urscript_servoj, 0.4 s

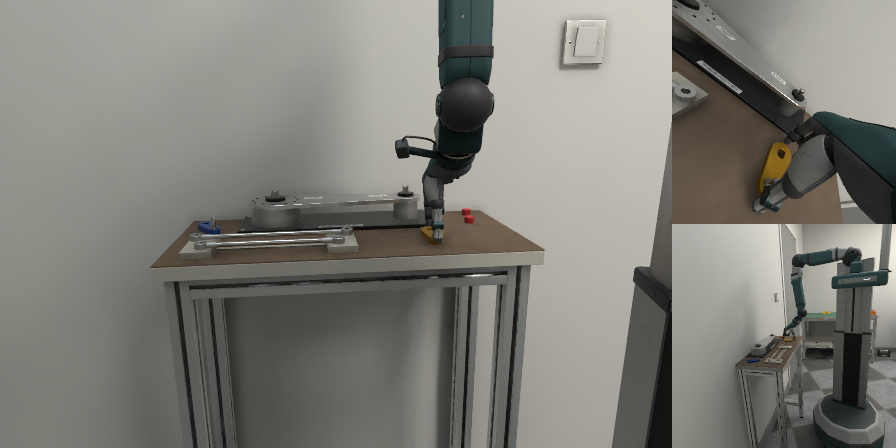R joints 78 81 107 -45 3, 166 -431 871, 3 1 -100, 16 -99 0, 59, tips 15 -4 125, 15 97 126, 6 44 74. Torso joints 936. Base. Camera 154 378 1083, 22 -94 -25, -98 -22 -2
servoj([1.3676, 1.4136, 1.8643, -0.7785, 0.0483])
rq_move(97)
set_thumb([0.015, -0.004, 0.125])
set_index([0.015, 0.097, 0.126])
set_middle([0.006, 0.044, 0.074])
set_torso([0.936])
set_base([0.000, 0.000, 0.0000])

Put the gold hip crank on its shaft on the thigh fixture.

servoj([1.3689, 1.4289, 1.8494, -0.7807, 0.0484])
rq_move(107)
set_thumb([0.015, -0.003, 0.124])
set_index([0.015, 0.093, 0.126])
set_middle([0.006, 0.043, 0.074])
set_base([0.000, 0.000, 0.0002])
